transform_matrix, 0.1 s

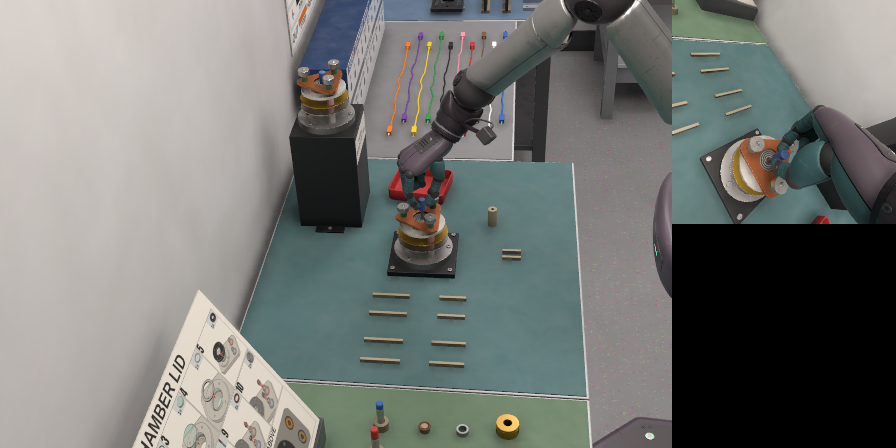R 571 -54 133, 1 1 -100, 83 56 2, 3, tips 16 34 124, 17 59 125, 7 45 64, -10 43 57, -22 41 51. Base. Camera 308 1378 1180, 23 -77 -60, -97 -23 -8
matrix: -0.559 0.829 0.015 0.571 0.829 0.559 0.012 -0.054 0.002 0.019 -1.000 0.133; gripper: 0.003; thumb: 0.016 0.034 0.124; index: 0.017 0.059 0.125; middle: 0.007 0.045 0.064; ring: -0.010 0.043 0.057; little: -0.022 0.041 0.051
base: 0.000 0.000 0.000

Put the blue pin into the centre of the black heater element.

matrix: -0.560 0.829 0.016 0.571 0.829 0.559 0.012 -0.053 0.002 0.020 -1.000 0.133; gripper: 0.014; thumb: 0.015 0.027 0.125; index: 0.015 0.067 0.125; middle: 0.007 0.045 0.069; ring: -0.010 0.040 0.064; little: -0.022 0.040 0.056
